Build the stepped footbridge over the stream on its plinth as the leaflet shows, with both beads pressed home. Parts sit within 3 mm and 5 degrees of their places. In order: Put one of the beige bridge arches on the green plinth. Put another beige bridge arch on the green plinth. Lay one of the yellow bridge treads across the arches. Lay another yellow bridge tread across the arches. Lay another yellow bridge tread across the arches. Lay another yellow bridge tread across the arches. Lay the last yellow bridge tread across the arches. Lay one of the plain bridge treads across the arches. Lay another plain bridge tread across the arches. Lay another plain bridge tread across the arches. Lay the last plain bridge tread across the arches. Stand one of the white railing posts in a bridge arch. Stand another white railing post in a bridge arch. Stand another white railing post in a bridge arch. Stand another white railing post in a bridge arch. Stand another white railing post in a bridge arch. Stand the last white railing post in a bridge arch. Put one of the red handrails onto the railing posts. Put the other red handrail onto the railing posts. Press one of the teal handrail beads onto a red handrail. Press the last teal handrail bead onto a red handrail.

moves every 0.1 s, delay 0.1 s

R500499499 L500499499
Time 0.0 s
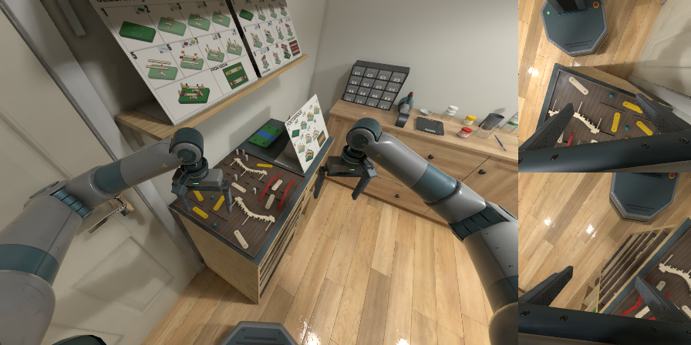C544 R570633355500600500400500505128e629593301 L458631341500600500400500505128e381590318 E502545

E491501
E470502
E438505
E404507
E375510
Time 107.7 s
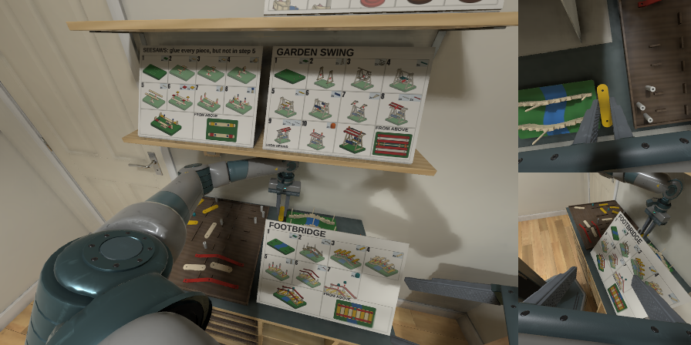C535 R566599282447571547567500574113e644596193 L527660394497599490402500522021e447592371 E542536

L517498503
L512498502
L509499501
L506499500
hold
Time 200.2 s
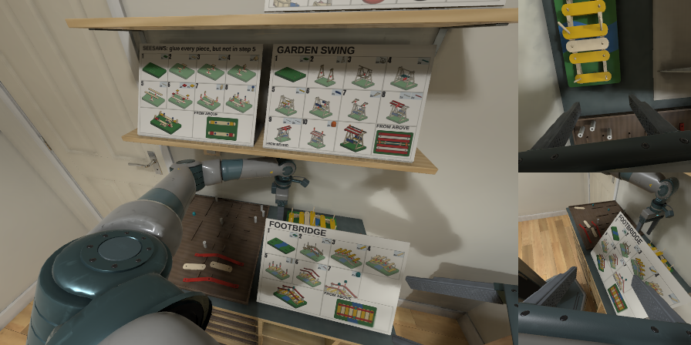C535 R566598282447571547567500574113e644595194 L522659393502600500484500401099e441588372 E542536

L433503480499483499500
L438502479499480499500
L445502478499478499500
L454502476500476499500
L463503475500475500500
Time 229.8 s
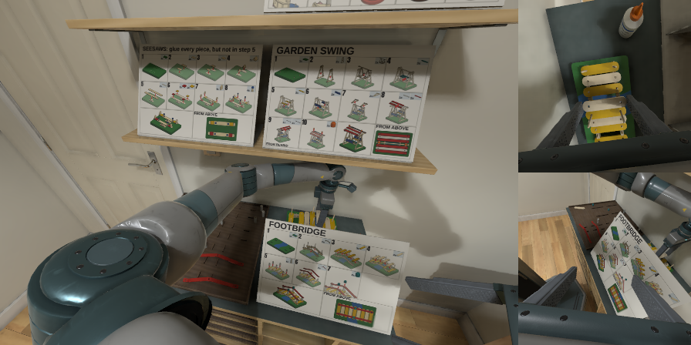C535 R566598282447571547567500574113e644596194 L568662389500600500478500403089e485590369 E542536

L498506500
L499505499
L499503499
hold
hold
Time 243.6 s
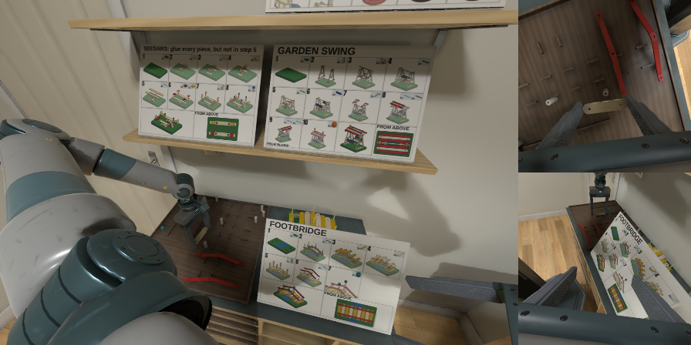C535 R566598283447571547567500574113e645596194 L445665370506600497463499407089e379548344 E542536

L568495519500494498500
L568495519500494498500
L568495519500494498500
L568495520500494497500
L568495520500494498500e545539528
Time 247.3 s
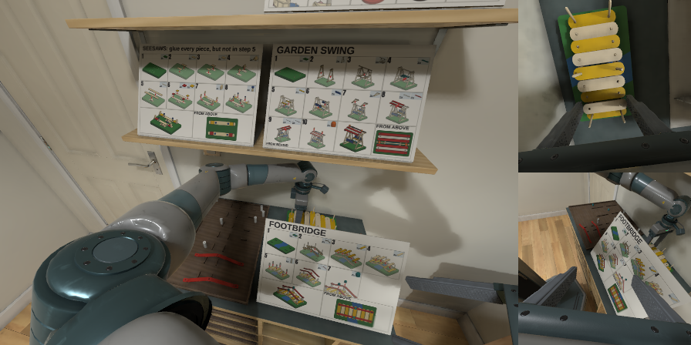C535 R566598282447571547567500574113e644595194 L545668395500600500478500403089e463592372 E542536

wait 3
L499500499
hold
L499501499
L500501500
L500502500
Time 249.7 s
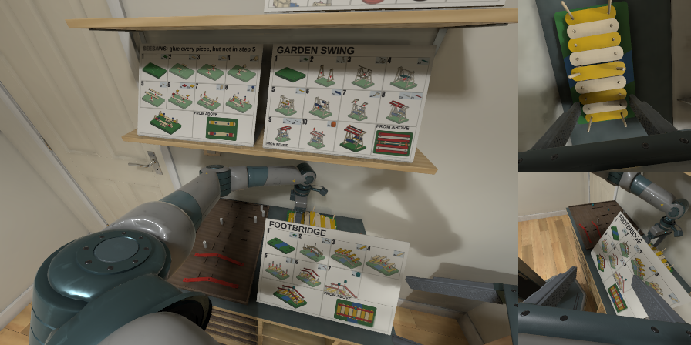C535 R566598282447571547567500574113e644595194 L545671394500600499478499403099e463593371 E542536

L500497499
L500491499
L499483500
L494474501500500498500
L488469501499500495500
L480471502499500493500
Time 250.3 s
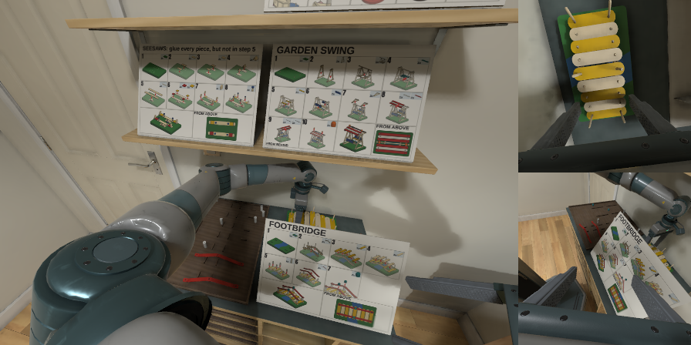C535 R566598282447571547567500574113e644595194 L545666395502600499478499403099e460590373 E542536

L477477501498500491500
L482486501
hold
hold
hold
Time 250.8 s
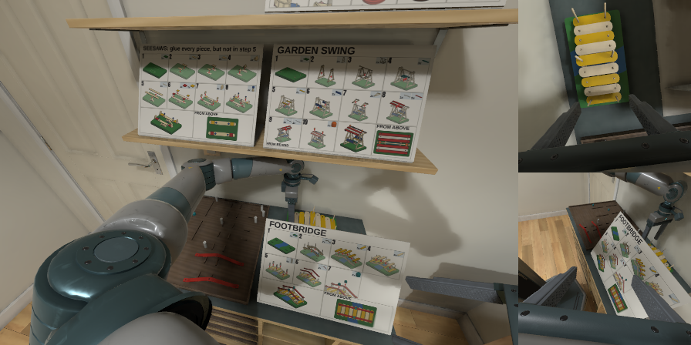C535 R566598282447571547567500574113e645595194 L539659395510599497478500403099e450588373 E542536

hold
hold
hold
hold
L499499499
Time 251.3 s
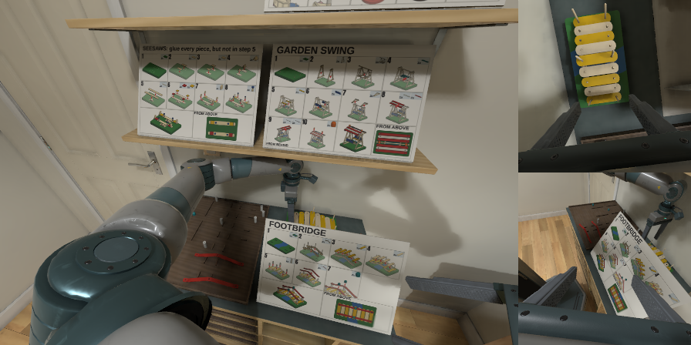C535 R566598282447571547567500574113e644595194 L538659396510599497478499403099e450588373 E542536

L499499499
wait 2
L492499500500497498500
L483498500500493496500
L471498501499489494500
L463499501499485492495
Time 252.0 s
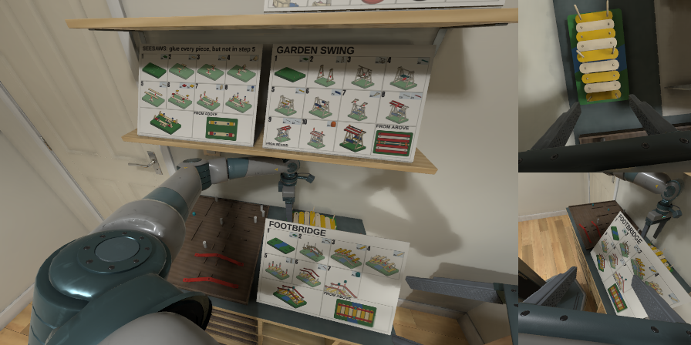C535 R566598282447571547567500574113e644595194 L534659396513599498484500401099e443587372 E542536

L460500502500482490500
L460501502501480488495
L463503501502480487500
L465504501502479487495
L466505500503479486500
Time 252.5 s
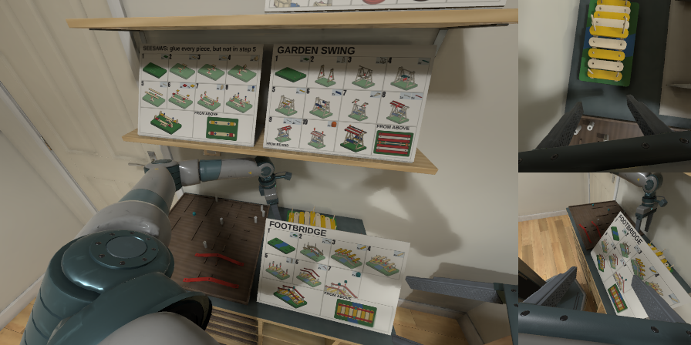C535 R566598283447571547567500574113e645596194 L519660397529596504510502401085e420585367 E542536

L466504501503479486495
L467504501503480487500
L468503502502482488495
L470505502502485490500
L472506502502488492495
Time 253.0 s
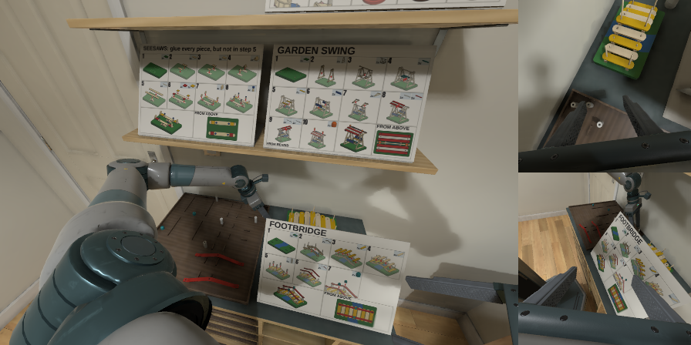C535 R566598283447571547567500574113e645596194 L506662399542589517537501407075e401578359 E542536

L476507502
L479507502501496497495
L483506501
L487505501500499499495
L491503500
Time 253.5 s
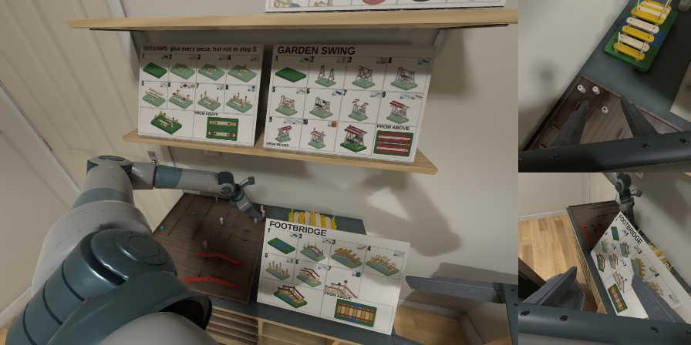C535 R566598283447571547567500574113e645596194 L498665400545587522543500410059e395575356 E542536

L496501500500500500495
hold
L500499499500500500495
hold
L500499499500500500495
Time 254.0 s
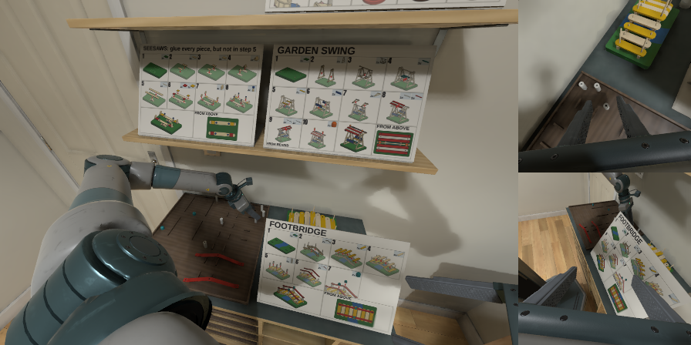C535 R566598283447571547567500574113e645596194 L497666400545587521544500410050e394574356 E542536

hold
L500499499500500500495
hold
L500499498500500500495
hold
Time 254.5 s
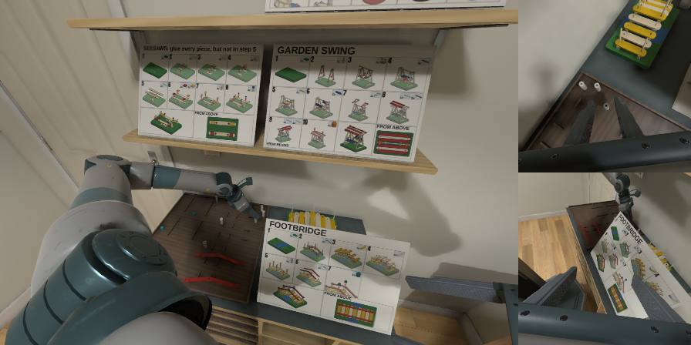C535 R566598283447571547567500574113e645596194 L497666400545587521544499410034e394574356 E542536

L500498498501500500495
hold
L500499499500500500495
L500504498500500500500
L501511498
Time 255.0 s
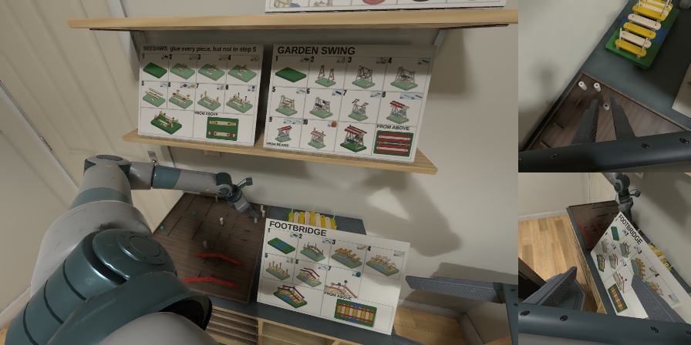C535 R566598283447571547567500574113e645596194 L497666400545587521544500410025e394574356 E542536

L501516497
L501516498
L500514498
L500511499
L499509499
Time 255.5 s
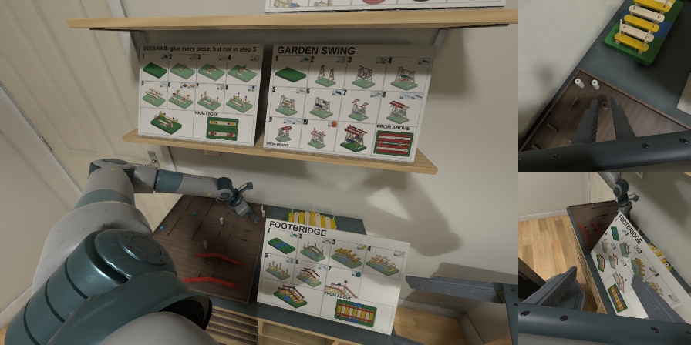C535 R566598283447571547567500574113e645596194 L497672400545587521543500410025e395577356 E542536

L500506499
L500504498
hold
hold
L500499499
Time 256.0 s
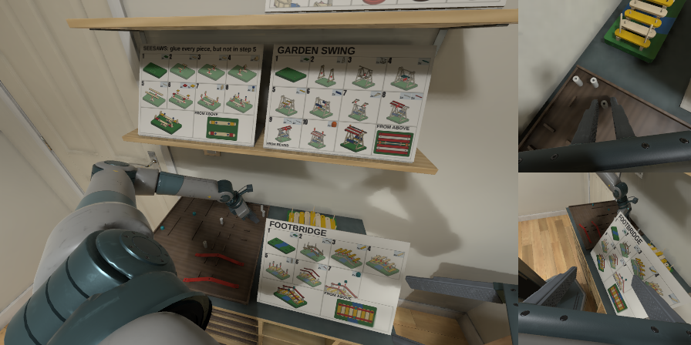C535 R566598283447571547567500574113e645596194 L497675400545587521544500410025e396579356 E542536

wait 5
L501498498
hold
hold
hold
L500499499
L500499499501500500496
hold
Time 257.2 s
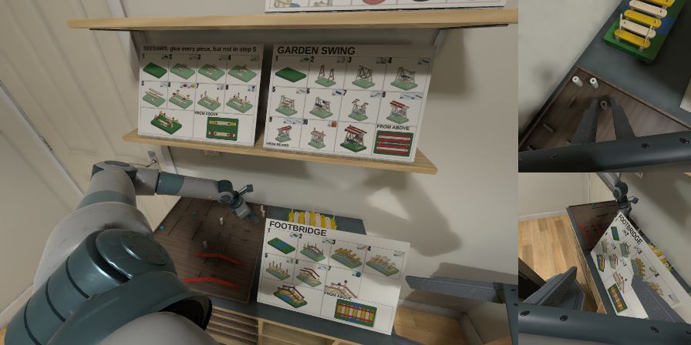C535 R566598283447571547567500574113e645596194 L497675400545587522544500410023e396579356 E542536

L500499499500500500496
L500499499500500500496
L500499499500500500496
L500499499500500500496
L500498499500500500496
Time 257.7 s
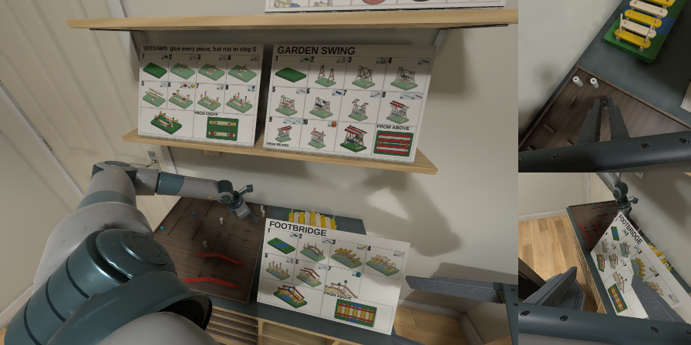C535 R566598283447571547567500574113e645596194 L497675400545587522543500410013e396579356 E542536

L500498499500500500497
hold
L500499499500499500497
hold
hold
hold
